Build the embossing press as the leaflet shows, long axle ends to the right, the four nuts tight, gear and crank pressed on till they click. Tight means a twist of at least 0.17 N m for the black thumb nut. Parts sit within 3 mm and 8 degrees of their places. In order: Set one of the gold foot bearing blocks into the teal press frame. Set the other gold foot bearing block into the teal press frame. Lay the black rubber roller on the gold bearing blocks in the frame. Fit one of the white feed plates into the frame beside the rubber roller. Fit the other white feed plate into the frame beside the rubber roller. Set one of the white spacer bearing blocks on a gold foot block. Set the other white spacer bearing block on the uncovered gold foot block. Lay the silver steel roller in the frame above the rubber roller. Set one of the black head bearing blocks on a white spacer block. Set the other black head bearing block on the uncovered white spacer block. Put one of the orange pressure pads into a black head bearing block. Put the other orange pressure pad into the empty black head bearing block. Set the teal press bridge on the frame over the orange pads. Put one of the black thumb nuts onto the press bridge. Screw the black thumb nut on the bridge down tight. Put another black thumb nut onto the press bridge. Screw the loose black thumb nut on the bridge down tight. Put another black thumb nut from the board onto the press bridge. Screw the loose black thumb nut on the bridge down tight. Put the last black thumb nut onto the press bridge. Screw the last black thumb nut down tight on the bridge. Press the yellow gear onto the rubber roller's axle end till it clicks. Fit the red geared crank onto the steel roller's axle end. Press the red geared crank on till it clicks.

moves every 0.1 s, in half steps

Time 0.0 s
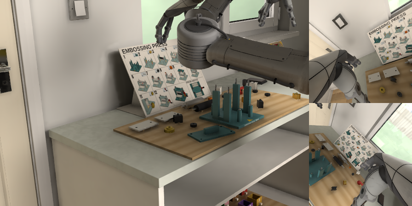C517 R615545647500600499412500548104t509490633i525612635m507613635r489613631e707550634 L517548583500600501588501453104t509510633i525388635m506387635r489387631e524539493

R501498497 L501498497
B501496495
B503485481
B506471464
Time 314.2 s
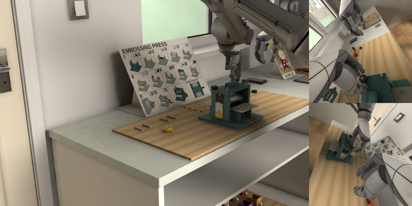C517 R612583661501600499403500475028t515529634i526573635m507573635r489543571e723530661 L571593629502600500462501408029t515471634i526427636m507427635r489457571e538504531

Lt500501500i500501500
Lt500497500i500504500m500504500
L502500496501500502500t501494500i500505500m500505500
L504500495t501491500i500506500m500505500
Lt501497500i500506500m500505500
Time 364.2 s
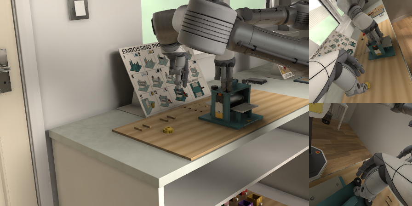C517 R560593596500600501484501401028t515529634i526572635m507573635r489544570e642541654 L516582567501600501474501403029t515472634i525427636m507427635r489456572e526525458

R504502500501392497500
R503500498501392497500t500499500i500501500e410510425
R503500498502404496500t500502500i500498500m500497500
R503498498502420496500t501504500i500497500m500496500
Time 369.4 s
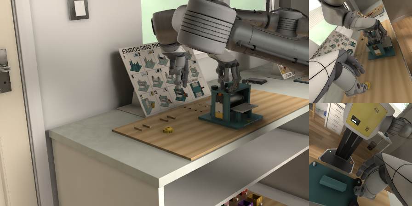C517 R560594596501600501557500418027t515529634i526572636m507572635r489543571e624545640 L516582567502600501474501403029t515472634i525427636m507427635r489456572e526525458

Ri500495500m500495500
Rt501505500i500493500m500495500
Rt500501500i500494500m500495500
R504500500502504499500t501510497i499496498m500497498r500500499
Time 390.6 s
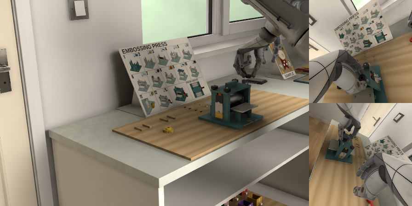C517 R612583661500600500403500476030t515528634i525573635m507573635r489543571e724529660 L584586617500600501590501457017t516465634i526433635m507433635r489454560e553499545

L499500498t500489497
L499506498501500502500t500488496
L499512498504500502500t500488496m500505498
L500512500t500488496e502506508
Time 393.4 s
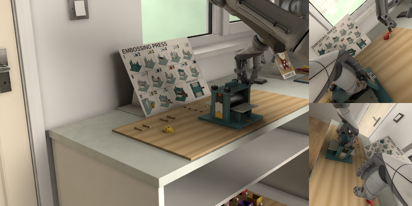C517 R612583661500600500403500475030t515528634i525573635m507573635r489543571e724530660 L583593617499600501561501421016t516465634i525432635m506434634r489454560e543505539

L499502498501606497500t501484495
L500502496501608497500t501484495e453522435
L500504496499608498500t501485496i499508498m500504499
L501504497501594497500t501485496e527452487
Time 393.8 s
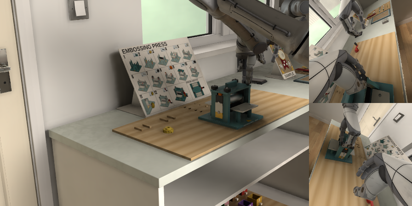C517 R612583661500600500403500476030t515528634i525573635m507573635r489543571e724529660 L582593618501600499477500403015t516464634i526432636m506434634r489454560e534507526

L499502498502568496500t501486496
L497500499502550499500t501487496i498507498m501504499e523476512
L500500500501544502500t501488496e471544505
L499500498500544500500t501489497i498506498m501502499
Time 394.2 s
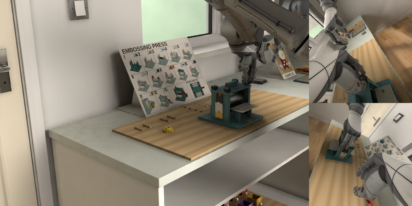C517 R613583661500600500403500476030t515528634i525573635m507573635r489543571e724530660 L582593619501600500445501416016t516465634i526433636m506434635r489454560e537503526

L496502498500558500500t501489497
L499502498500578500500t501489497
L501500497499594498500t501489497i499508498m500503499e474618550
L502502499499602498500t501488497m500504499
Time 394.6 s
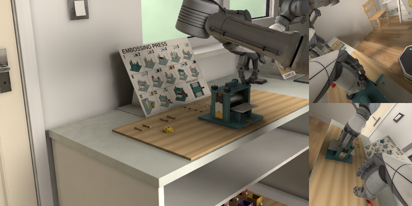C517 R612583661500600500403500476030t515528634i525573635m507573635r489543571e724530660 L581593619501600500406501466016t516464634i526431636m507433635r489454560e527526531

L502502499497606499500t501488496e526578592
L502502499497608499500t501488496
L502502499497608499500t501489496e558536596
L503500498498608501500e568518592
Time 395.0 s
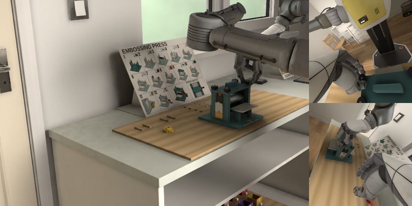C517 R612583661500600500403500476030t515528634i525573635m507573635r489543571e724529660 L582593620501600499406502535016t516464634i526432636m507433635r489454560e535539549

L503500498498600501500e568506581
L502500499498582501500t501487496i498508497
L501500497499556503500t502486496m500505498
L501500497499528503500t502486496e519526524
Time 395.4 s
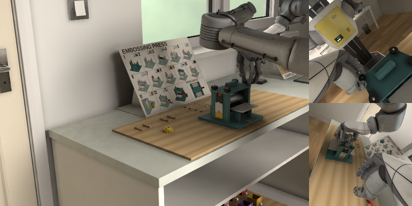C517 R612583661500600500403500475030t515528634i525573635m507573635r489543571e724529660 L583593620500600498445501583015t516464634i526432635m507434635r489454560e545540561

Lt502485496i498509498e506536510
Lt501491498i499506499m500503499e502534508
L501498497498506501500t500499500i500501500m500501500
L501498497500500500500t500501500i500500499m500499500
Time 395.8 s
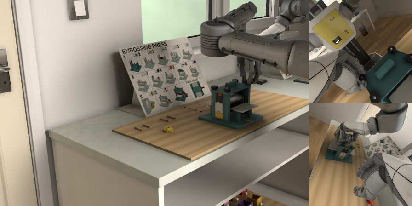C517 R612583661500600500403500476030t515528634i525573635m507573635r489543571e724529660 L583593620500600498448502585017t516465634i527431636m507433635r489454560e546546562

L502496496501472502500i500499500
L501496495501440502500t500501500m500499500
L499498494500414500500i500499500m500499500e450498446
L499498494502398499500t500503499i500497499m500496500
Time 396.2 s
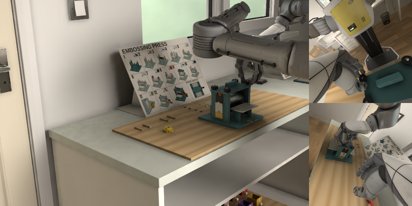C517 R612583661500600500403500476030t515528634i525573635m507573635r489543571e724529660 L583593620499600498413500549021t516468634i526430636m507432635r489454560e539545555

L499496494502392499500e436488415
L499496494501392497500t500502499i500497500
L500498496502392496500t500501500m500498500r500501503e452464410
L501498497503394498500t500501500i499500500r500501506
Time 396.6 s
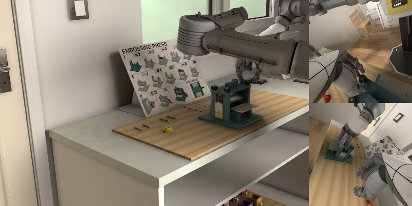C517 R612583661500600500403500476030t515528634i525573635m507573635r489543571e724529660 L582593620500600498404500470027t515470633i526427635m507428635r489454562e527539537

L498498497504400500500t500501501r500501506
L498498497504406500500r500501506
L500498496503414498500r500501505
L503498494503420498500t500501500r500501504
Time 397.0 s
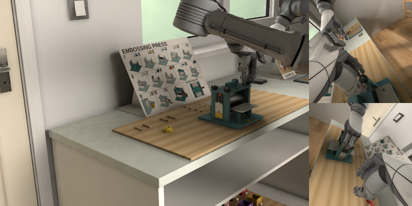C517 R613583661500600500403500476030t515528634i525573635m507573635r489543571e724530660 L582593619501600499445500416028t515471634i525427635m507427635r489456570e526524525

L503500494502420499500e489518490
L502498496503408501500e483558510
L499500498503398501500
L500498500504394502500
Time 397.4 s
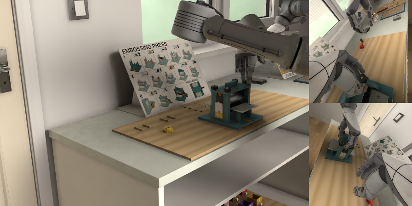C517 R612583661500600500403500475030t515528634i525573635m507573635r489543571e724529660 L582593618502600500513500401029t515472634i525427635m507427635r489456571e524529526

L504498500502392503500
L504498500501392502500e556476588
L500498500499398503500t500498500i500501500m500502500
L499498498500414504500t501496500i500504500m500504500
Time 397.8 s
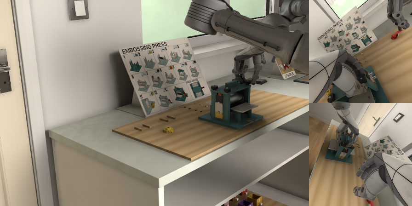C517 R613583661500600500403500476030t515528634i525573635m507573635r489543571e724529660 L583593618502600502579500438027t515471634i525428635m507428635r489456571e534526543

L499498498500436504500t501496500m500504500
L499498498499466503500t501496500i500504500m500504500
Lt500501500i500504500m500504500
Lt500496499i500501500m500501500
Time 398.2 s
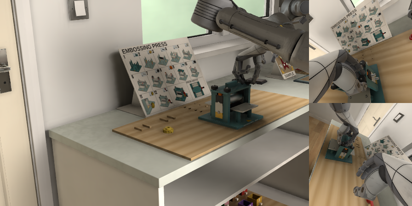C517 R612583661500600500403500475030t515528634i525573635m507573635r489543571e724529660 L583593618500600502590501457020t515469634i525433635m507433635r489456571e540524549

L501498497499508503500t501484495i499506498m500506497r500500498
L501498497498532501500t503472490i498510496m499511494r500500497
L498498497500560500500t503473490i498511496m499512494r500500497e462510455
L495498496502584499500t502474490m499513494r500500497
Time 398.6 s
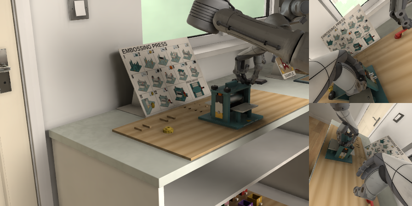C517 R613583661500600500403500476030t515528634i525573635m507573635r489543571e724529660 L583593618500600501577501437015t516466633i525435634m506433634r489456568e536525545

L495498496502600499500t502474490m500512495r500500497
L496498498502606499500t502475491i499509497r500500497e446528416
L496498498502606499500t502476491r500499497
L496498498502604499500t501477492i499508498m499510496r500499497
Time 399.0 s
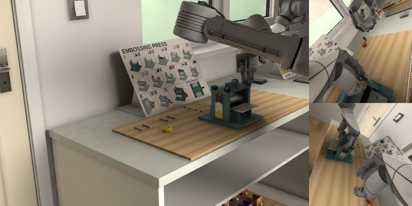C517 R612583661500600500403500476030t515528634i525573635m507573635r489543571e724530660 L583593618500600500511500401015t516466633i525436634m507434634r489456565e525530529

L495500499501600497500t501479493i499507498r500499497e487484459
L495498499501592497500t501480493r500499497
L496498500501584497500t501481494i499506498m500509497
L496498500502582499500t500482494r500499498e505512520
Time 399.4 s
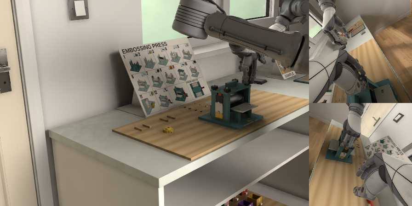C517 R613583661500600500403500476030t515528634i525573635m507573635r489543571e724529660 L582593619501600499438500421015t516466633i525435634m506433635r489454561e525526524

L497498502502586499500t500483495m501508497r500499499
L498498501499590498500t500483495
L498500501499598498500t500484495i499506498e515568570
L500500500499604498500t500484495
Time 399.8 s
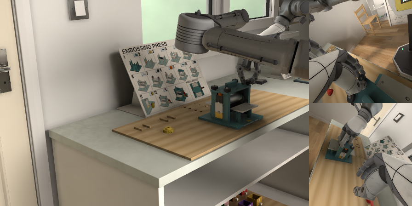C517 R612583661500600500403500476030t515528634i525573635m507573635r489543571e724530660 L582593619501600499402501480016t516465634i526434635m507432635r489454560e526537534

L502498499499606498500t500485495
L502498499497608499500t500485495e558532596
L502500499498608501500t500485495
L503498498498602501500t500485495m499509496e567510583
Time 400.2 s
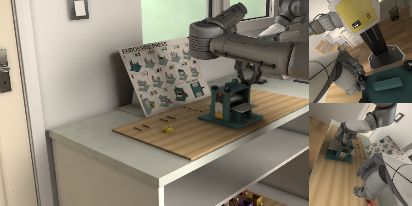C517 R612583661500600500403500476030t515528634i525573635m507573635r489543571e724530660 L583593620501600499417501556016t516465634i526435634m507433635r489454560e536545552

L503498498498586501500t500484495e562486566
L503498498499566503500t500483495e551468547
L503498498499538503500t500483494i499507498m499509496e534472526
Lt500482494
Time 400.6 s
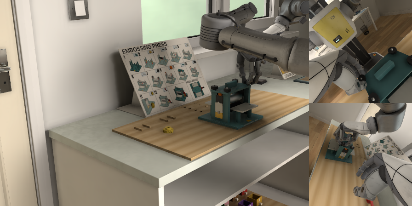C517 R612583661500600500403500475030t515528634i525573635m507573635r489543571e724529660 L583593620499600498446501584015t516465634i526435634m506433635r489454560e545540561

Lt500482494
Lt500482494
Lt500483494
Lt500483494e500522504
Lt500483494e498536504
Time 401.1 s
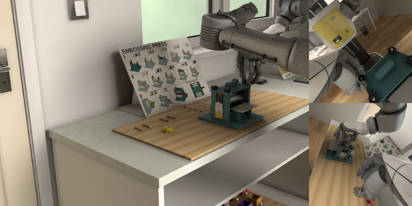C517 R612583661500600500403500476030t515528634i525573635m507573635r489543571e724530660 L583593620499600498446501584015t516465634i526435635m506433635r489454560e546542561

Lt500487496i499505498m500507497e499540505
L503498498500506500500t500496499i500502499m500502499
L503496498t500501500i500499500m500499500
L503496498502482499500
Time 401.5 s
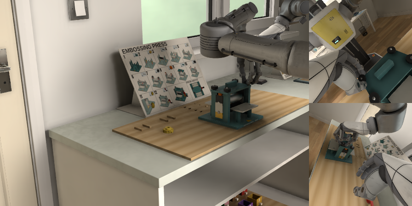C517 R612583661500600500403500476030t515528634i525573635m507573635r489543571e724529660 L583593620499600498448501585017t516466634i526434635m506432635r489454560e545546562

L503496498502450499500t500501500i500499500m500499500
L501496497502420499500
L500496496502400499500t500502500i500498500m500497500e441498435
L500496496502394499500t500502500i499498500e438490422
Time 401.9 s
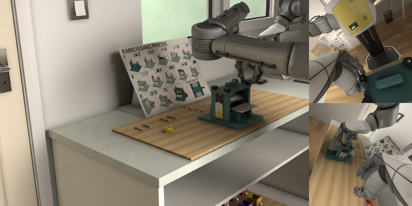C517 R612583661500600500403500476030t515528634i525573635m507573635r489543571e724529660 L583593620499600498416500554020t516468634i526432635m506431635r489454560e536546552

L500498496501392497500t500502500e442482416
L498498497502392496500i500499500
L498496497503394498500i500499500r500501502e459454410
L500496496503398498500t500501500i500498500m500499500r500502505
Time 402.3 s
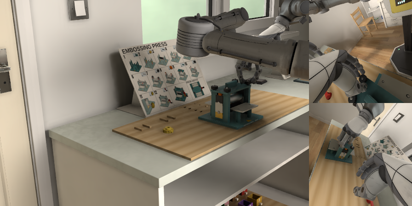C517 R612583661500600500403500476030t515528634i525573635m507573635r489543571e724529660 L582593620500600498406500467025t515470634i526430635m506429635r489454560e526538534

L500496496503404501500r500503507
L500498496503410501500i500498500r500502507
L502498496503418498500r500501506
L504500495503420498500e492510486
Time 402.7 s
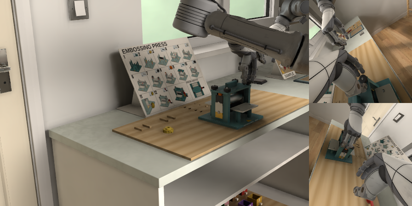C517 R613583661500600500403500476030t515528634i525573635m507573635r489543571e724529660 L582592619501600498442499419027t515471634i526428635m506428635r489457568e525524524

L501500495503410501500r500500502e487548505
L499500498503398501500m501499501
L500498500504392502500r500500501
L503500501502392503500
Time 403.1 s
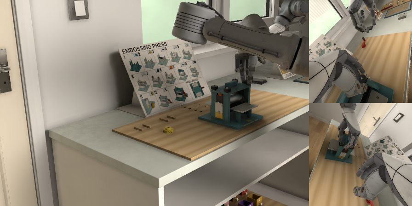C517 R612583661500600500403500476030t515528634i525573635m507573635r489543571e724530660 L582593618502600500509500400028t515471634i526428635m507427635r489457571e526530529

L503498501502392503500e553478587
L502496499500396504500m500503500
L501496497499410503500t501496501i500503501m500506500
L500498496499432503500
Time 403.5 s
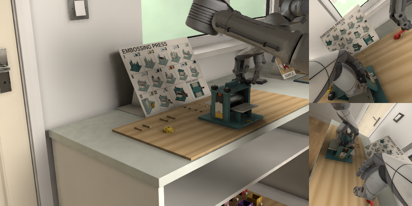C517 R613583661500600500403500476030t515528634i525573635m507573635r489543571e724530660 L583593618501600502581500442026t515470634i526428635m507429636r489457571e536526546

L498498497499462503500i500504500m500505499
L500496496498486504500i500502499m500502499
L500498496t501489497i499505499m499505498r500500498
L501498497501504502500t501485495i499506498m499506497r500500497
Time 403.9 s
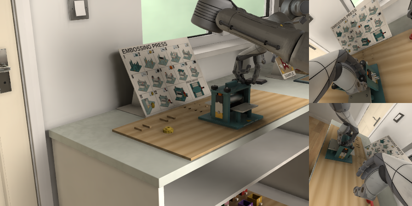C517 R612583661500600500403500475030t515528634i525573635m507573635r489543571e724530660 L583593618500600501590501457020t515468635i526432635m507432635r489457571e540525550

L501498497501528502500t501490497i499504499m499505498r500500497e484500481
L499498498500554500500t501490497m500505498r500500497
L499498498500578500500t501488496i499504499m500506498r500500497
L499498498500596500500t501485496i499506499r500500497e441526423
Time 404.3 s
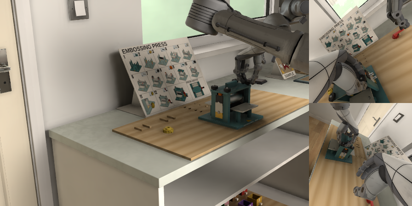C517 R612583661500600500403500475030t515528634i525573635m507573635r489543571e724529660 L583593618500600501568501427017t516467634i525433635m506434635r489457567e534527542

L498498497501606497500t501483495i499507498m500507498r500500497
L500498496501608497500t501481493i499507497m500507497r500499497e453524419
L501498497501606497500t501481494i499508497r500499497
L501498497501604497500t501483494r500499497
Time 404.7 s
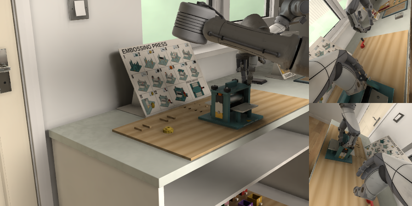C517 R612583661500600500403500476030t515528634i525573635m507573635r489543571e724530660 L582593618500600500495500400016t516466634i525433635m506434635r489456563e524530527

L499498498502598496500t500482494r500499498
L500498500501588497500t500482494m500508497
L500498500501584497500t500481493r500498499e499530522
L500498500501588497500t500481493
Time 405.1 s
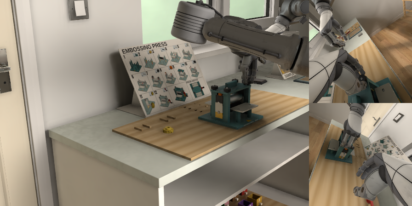C517 R613583661500600500403500476030t515528634i525573635m507573635r489543571e724529660 L582593619500600500432500426016t516466634i525433635m507435634r489455561e523531525

L500496500499594498500t500481494
L502496499499600498500t500481494
L503498498497606499500t500482494i499509497
L503498498497606499500t500482494m500507497e551534595
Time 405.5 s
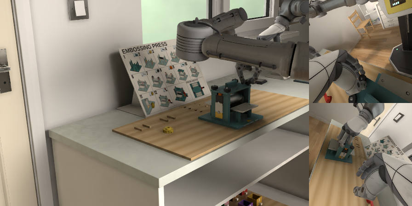C517 R612583661500600500403500476030t515528634i525573635m507573635r489543571e724529660 L582593619501600500402501482016t516465634i525433635m507434635r489453560e527545539

L503498498498606501500t500483494
L504498500498606501500t499483494
L504498500497602502500t499483495i498508498e572498583
L503498498497586502500t499483494e564466562
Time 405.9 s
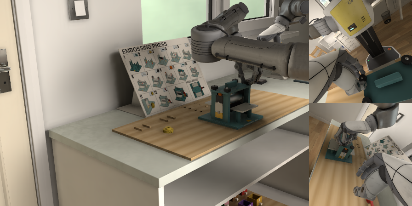C517 R612583661500600500403500475030t515528634i525573635m507573635r489543571e724529660 L583593620501600499424501565016t516465634i526433635m507434635r489453560e540547556

L503496498498564504500t499483494e551460544
L503496498499534503500t499483495i499509497m499506498
L502498496t499484495e508520509
Lt499488497i499507498m500504499e501536506
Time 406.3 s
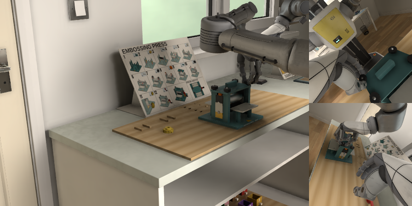C517 R612583661500600500403500475030t515528634i525573635m507573635r489543571e724530660 L583593620500600499446501584016t516465634i526433635m507434635r489453560e545544561

L502496496498506501500t500497499i499502499m500501499
L502496496499504503500t500500499i499499500m501500500
L502496496501478502500t500500499m500499499
L501496497500446500500t500501500i500499500m500499500
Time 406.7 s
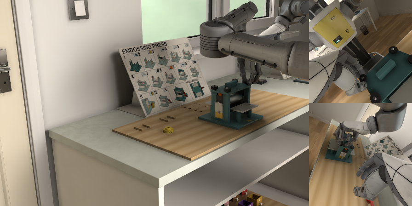C517 R613583661500600500403500476030t515528634i525573635m507573635r489543571e724530660 L584593620500600499442501581019t516467633i525431635m507434635r489453560e544546561

L500498496500418500500i500499500m500498500
L499498494500400500500t500502500i500496500m500496500
L499496494500392500500t500502500e437490421
L500498496501390497500i500498500
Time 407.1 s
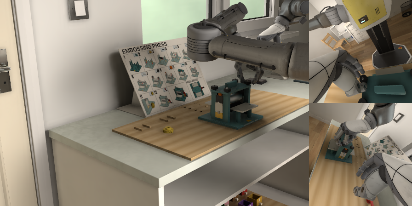C517 R612583661500600500403500476030t515528634i525573635m507573635r489543571e724529660 L583593620499600498406500535023t515469634i525429635m507431635r489453560e533545548

L501498497502392499500e449470409
L499498498502392499500m500498500r500501503
L499496498503398498500e474442425
L500498496503404498500r500502505
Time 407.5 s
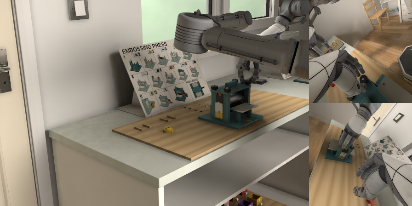C517 R612583661500600500403500476030t515528634i525573635m507573635r489543571e724529660 L582593620500600498410499456026t515471634i525428635m507429634r489454562e525535530

L499498494503410498500i500499500r500501505
L501498495503414498500t500501500r500501505
L503500494502414499500r500501504e491518489
L502502496502404499500m500499500r500501503e487552510
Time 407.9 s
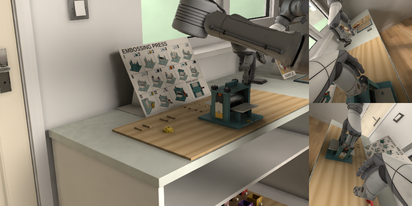C517 R613583661500600500403500476030t515528634i525573635m507573635r489543571e724529660 L582592619501600499457500410027t515471634i525427635m507428634r489456568e524527524

L499502498503396501500m500499501
L500498500504392502500r500500502
L502498499504390502500
L503498498501392502500e555476586
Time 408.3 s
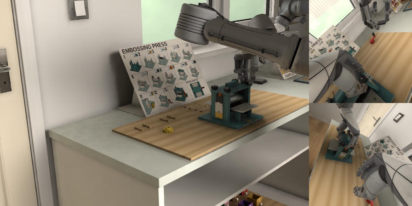C517 R612583661500600500403500476030t515528634i525573635m507573635r489543571e724529660 L582593618502600501533500406029t515471634i525427635m507427635r489457571e528531535

L502498499499398503500t500499501i500501501m500503500
L501496497500414504500t500497501i500504501m500505500
L501496497500436504500t501496500i500505500m500505500
L499496498499466503500t501495500i500507500m500505500
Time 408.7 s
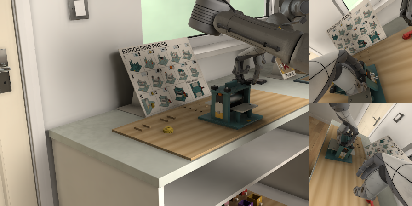C517 R613583661500600500403500476030t515528634i525573635m507573635r489543571e724529660 L583593618500600502588501452023t515469635i525430636m507431636r489456571e538527549

Lt500495499i500504499m500502499
L500498496t501487496i500506498m499506497r500500498
Lt502478492i499509496m499510495r500500497
L501498497501506502500t501484495i499506498m499507497r500500497
